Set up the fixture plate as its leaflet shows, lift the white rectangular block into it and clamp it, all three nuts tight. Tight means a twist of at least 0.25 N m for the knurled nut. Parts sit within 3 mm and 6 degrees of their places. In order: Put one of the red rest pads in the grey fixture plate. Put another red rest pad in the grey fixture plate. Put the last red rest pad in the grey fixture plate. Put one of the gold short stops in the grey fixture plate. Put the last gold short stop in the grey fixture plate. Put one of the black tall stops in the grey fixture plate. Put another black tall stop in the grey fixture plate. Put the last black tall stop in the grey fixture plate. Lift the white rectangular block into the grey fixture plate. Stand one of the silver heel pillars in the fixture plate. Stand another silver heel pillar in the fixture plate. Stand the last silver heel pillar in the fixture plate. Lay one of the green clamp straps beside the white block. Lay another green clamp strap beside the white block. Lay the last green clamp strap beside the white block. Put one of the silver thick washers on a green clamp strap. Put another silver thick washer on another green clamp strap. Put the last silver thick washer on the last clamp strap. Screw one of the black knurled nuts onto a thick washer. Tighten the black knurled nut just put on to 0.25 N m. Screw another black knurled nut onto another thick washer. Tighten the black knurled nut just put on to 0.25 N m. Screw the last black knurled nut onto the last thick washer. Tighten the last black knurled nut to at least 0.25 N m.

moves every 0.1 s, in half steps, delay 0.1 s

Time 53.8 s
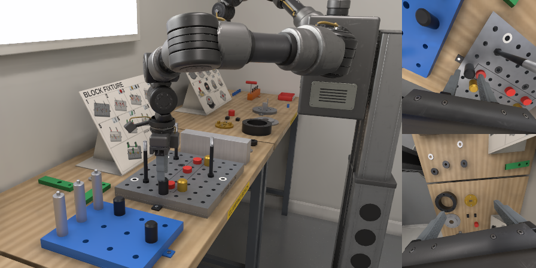C519 R522557647500600500403500524110e576474675 L476609481500600500507500600040e498516430

L422492420e513494483
L419498417
L429502425
L442502439
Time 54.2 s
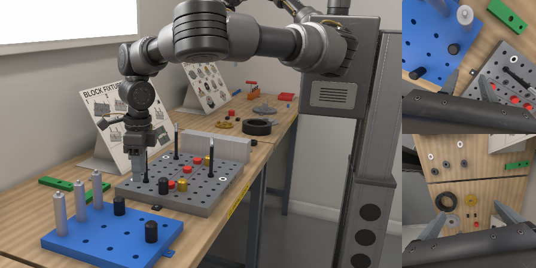C519 R522557646500600500403500524110e576475675 L460605465500600500507499600046e500512426

L462506463
L482512483
L495510495
hold
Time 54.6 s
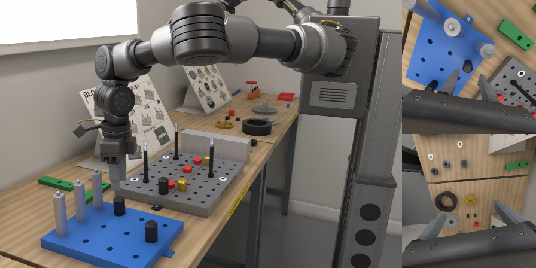C519 R522556647500600500403500524110e576475675 L451606456500600500507500600046e500514427

hold
hold
L500500500
hold
L500508500
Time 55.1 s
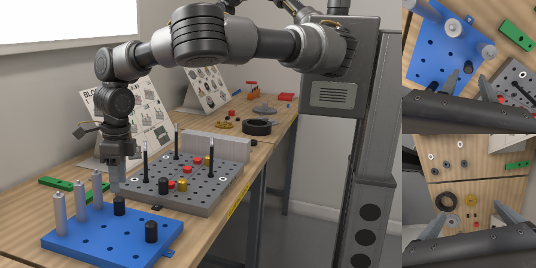C519 R522557647500600500403500524110e576475675 L451607456500600500507500600046e500514427

L501520498
L501534498
L501546498
L501546498
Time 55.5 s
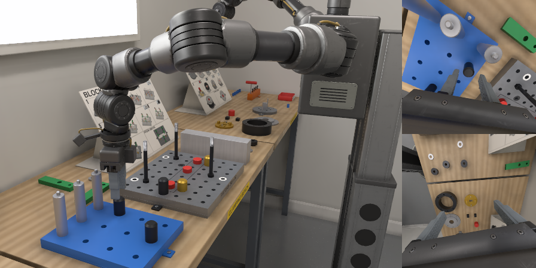C519 R522556647500600500403500524110e576475675 L451613456500600500507500600046e499516427

L500538500
L499524502
hold
L500500500
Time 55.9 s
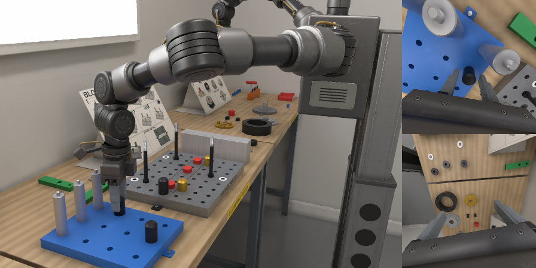C519 R522557646500600500403500524110e576475675 L451620456500600500507500600046e498521428

L500500500500500500470
hold
L502500501
hold
hold
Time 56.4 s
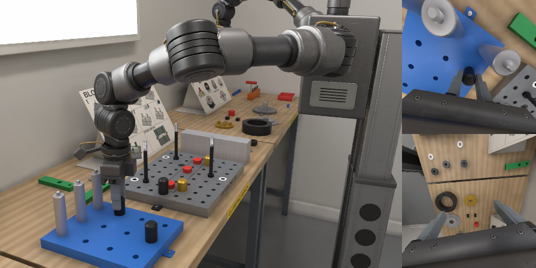C519 R522557647500600500403500524110e576475675 L451620456500600500507500600028e498521428

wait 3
L500486500
L500468500
L500442500
L502420501e507452496
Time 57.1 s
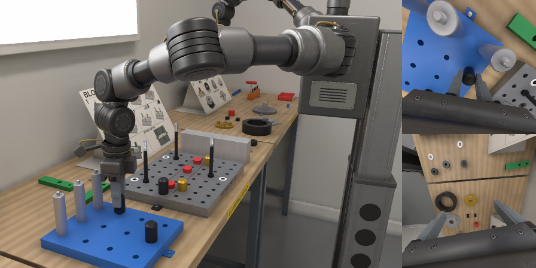C519 R522557646500600500403500524110e576475675 L451617456500600500507500600028e498520428

L501398502
L504384509
L515390531e512436503
L528406557e506432518
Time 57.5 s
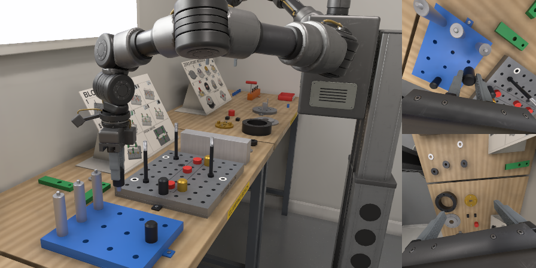C519 R522556646500600500403500524110e576475675 L452596456500600500507500600028e501508426

L541438587e496448530
L552468609e487460542
L555490614e480470551
L555498614e477478558
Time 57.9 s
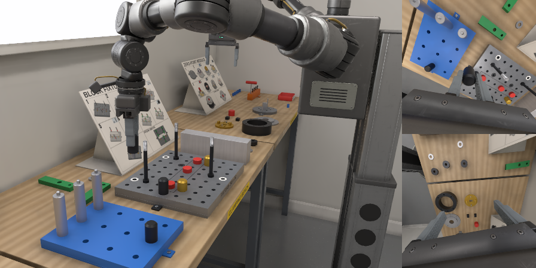C519 R522556646500600500403500524110e576475675 L460583473500600500507500600028e501497431

L555510612e473490563
L553524607
L542558585
L529592555
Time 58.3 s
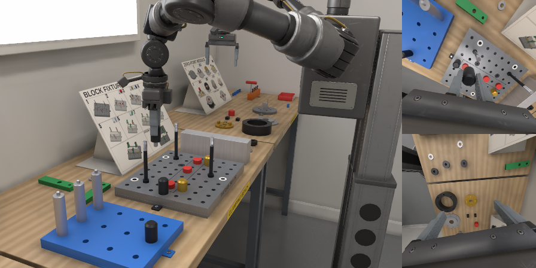C519 R522557646500600500403500524110e576475675 L471585497500600500507500600028e495494445

L512604526
L502598507
L501570498
L502542499
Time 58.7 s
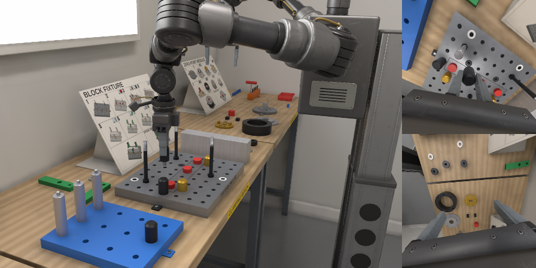C519 R521557647500600500403500524110e576475675 L475605504500600500507500600028e489508452

L502516501
hold
hold
L501500498
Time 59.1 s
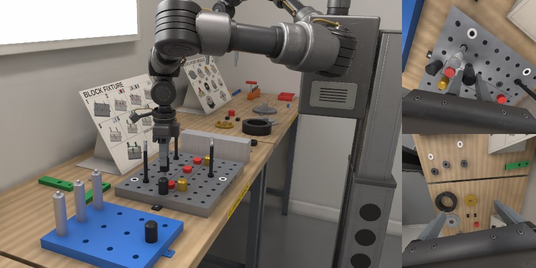C519 R522556647500600500403500524110e576475675 L475611504500600500507500600028e488512453

hold
hold
L500506500
L498516499
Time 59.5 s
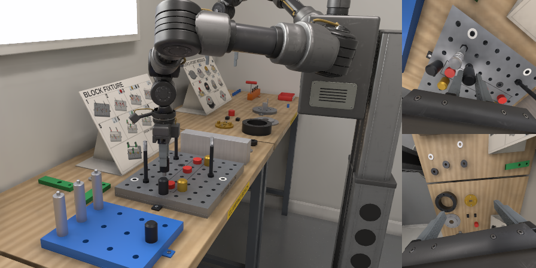C519 R522557646500600500403500524110e576475675 L475611504500600500507500600028e488512452

L498522499
L500524500
L500522500
L500518500
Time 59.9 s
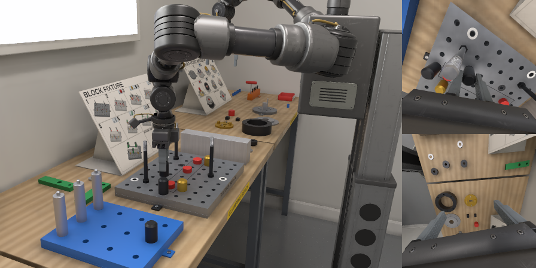C519 R522557647500600500403500524110e576475675 L475616504500600500507500600028e488515453

L500508500
hold
hold
L501502498500500500515
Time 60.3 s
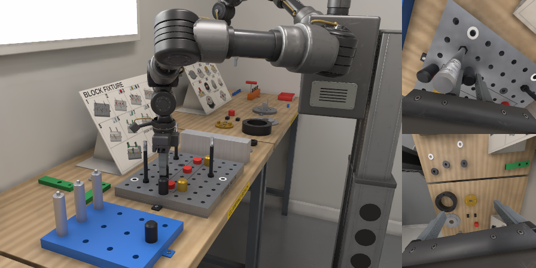C519 R522556647500600500403500524110e576475675 L475618504500600500507500600028e487517454

L501502498500500500512
hold
L500500500
L500498500
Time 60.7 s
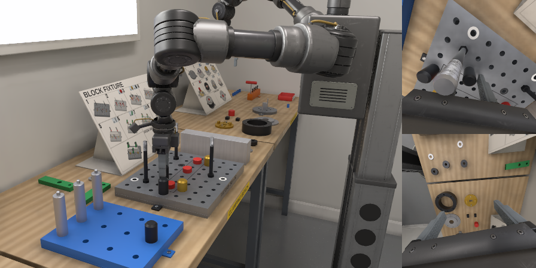C519 R522557647500600500403500524110e576475675 L475619504500600500507500600040e488517453

L502486501
L502468501
L500440500
L499422489
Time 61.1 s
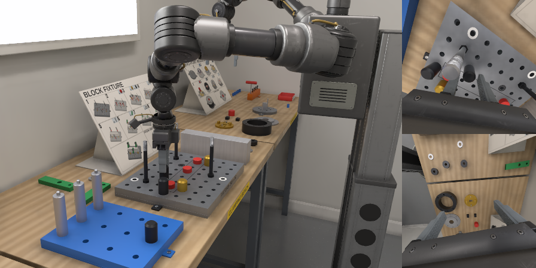C519 R522557647500600500403500524110e576475675 L475614504500600500507500600040e488515453

L501432451500504500500
L502460407500508500506
L502482383500508500500
L500496376501508498500e550498406
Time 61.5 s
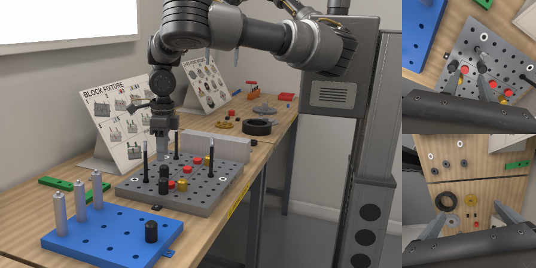C519 R522557647500600500403500524110e576475675 L475602491499600500510500599045e493507441

L501500372499510498500e555500407
L501500376498510499500e561506409
L501500378499510502500e563514417
L501500376500510500500e565514424
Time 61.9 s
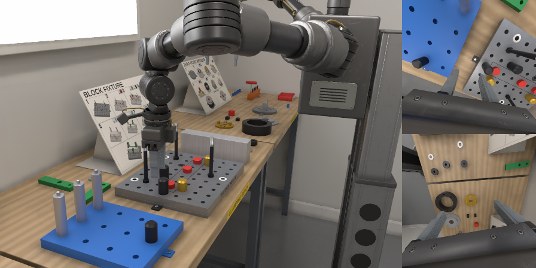C519 R522557647500600500403500524110e576475675 L475602464500600500517500598046e505507420

L500500374500510500500
L501502378498510499500
L501508393498508499500
L501516416498506499500
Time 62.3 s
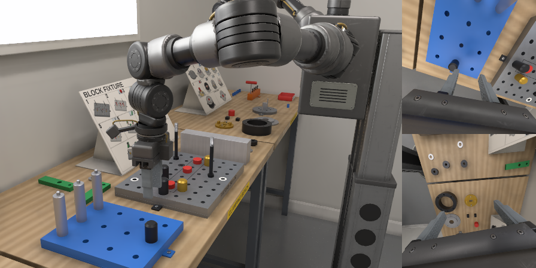C519 R522556646500600500403500524110e576475675 L475602437500600501525499597046e519511405

L500524452
L500528484
L498518499
L500506500499500502500
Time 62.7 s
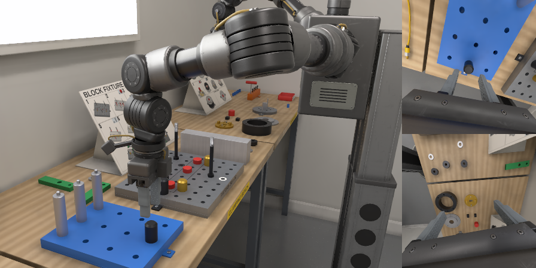C519 R522556646500600500403500524110e576475675 L475607428501600500527500596046e524515401

L500500500
hold
L500502500
L500512500
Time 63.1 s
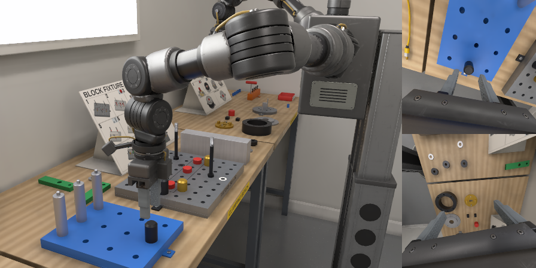C519 R522556646500600500403500524110e576475675 L475607428500600500527500596046e524515401

L502526501
L502540499
L502548499e493526502
L501544498e496532501
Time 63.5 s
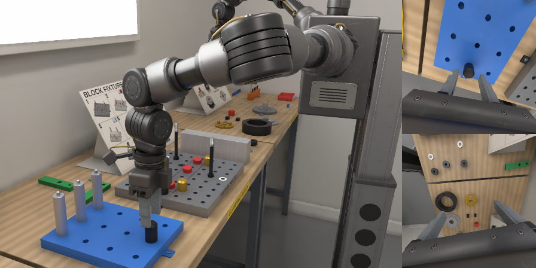C519 R522556647500600500403500524110e576475675 L475614428500600500527500596046e523517401

L501532498e498520499
L500516500
hold
hold
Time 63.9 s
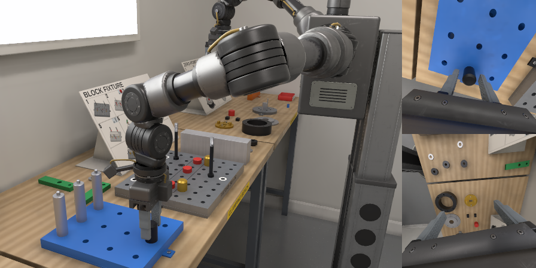C519 R522556646500600500403500524110e576475675 L475620428500600500527500596046e522522402

L502498501500500500470
L500500500
hold
hold
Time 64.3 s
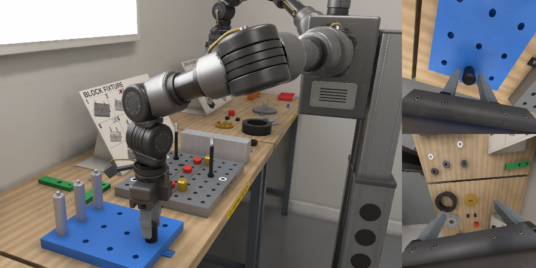C519 R522556646500600500403500524110e576475675 L475620428500600500527500596033e522522402

hold
hold
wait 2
L500484500
L500468500
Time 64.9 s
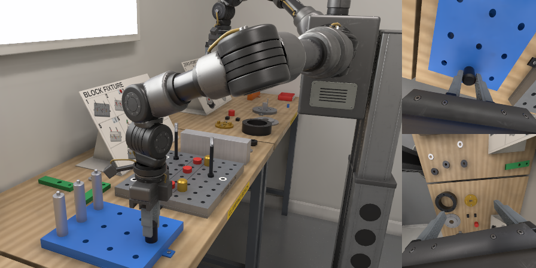C519 R522557646500600500403500524110e576475675 L475620428500600500527500596028e522522402

L501446504
L504428507
L504420524500502500500
L503422542
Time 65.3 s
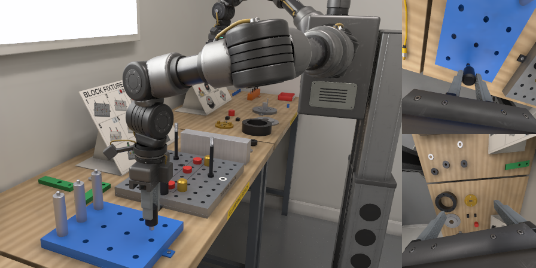C519 R522556646500600500403500524110e576475675 L475607429500600500527500596028e524519400

L506438570500504500500e478464521
L510456596501506498500e459458539
R499500502 L512476613499508498500e445460552
L513490625500508500500e435472566
